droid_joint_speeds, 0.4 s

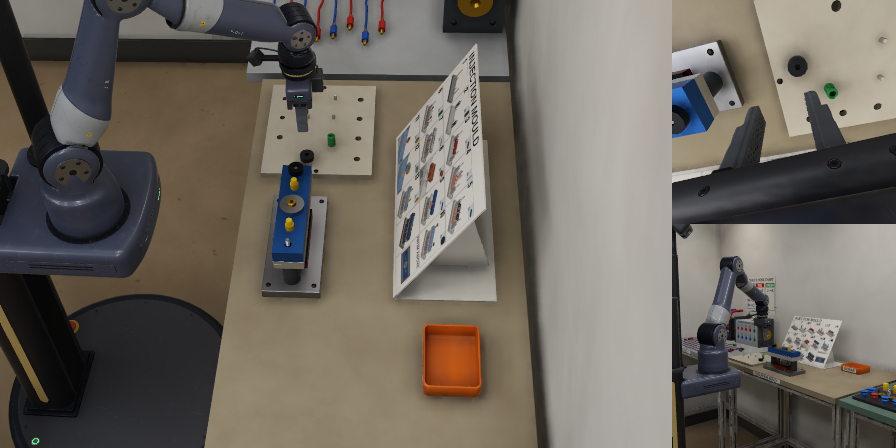R joints -24 31 86 0 63 19, 470 185 157, 1 0 -100, -9 100 0, 40. Torso joints 539. Base. Camera 698 -1220 1523, -8 64 -77, 100 8 -4

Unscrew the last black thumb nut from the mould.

[0.12, -0.11, 0.01, 0.00, 0.12, 1.88, 0.64, 0.000, 0.000, 0.000, 0.000]
